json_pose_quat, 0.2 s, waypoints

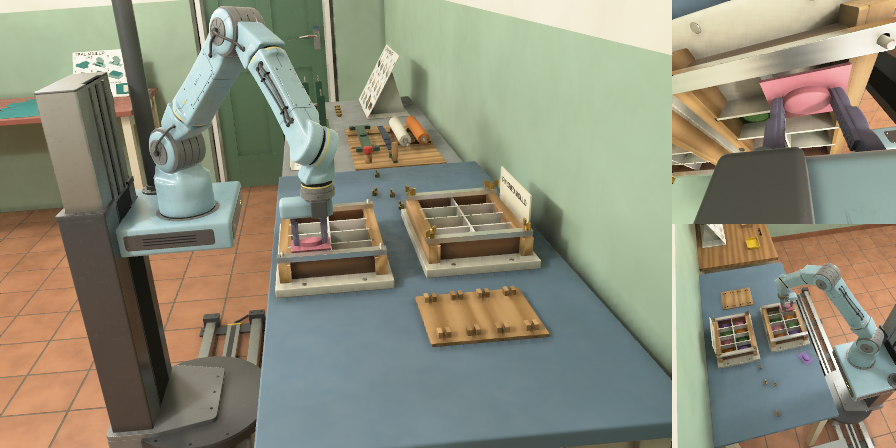R 409 -414 88, 0 0 -100, -100 0 0, 45. Base. Camera 404 -1569 603, 3 92 -39, 100 -6 -7
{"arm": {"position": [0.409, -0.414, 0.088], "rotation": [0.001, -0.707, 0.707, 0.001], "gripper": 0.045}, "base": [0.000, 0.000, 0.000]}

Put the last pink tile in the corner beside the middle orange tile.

{"arm": {"position": [0.407, -0.417, 0.082], "gripper": 0.036}}
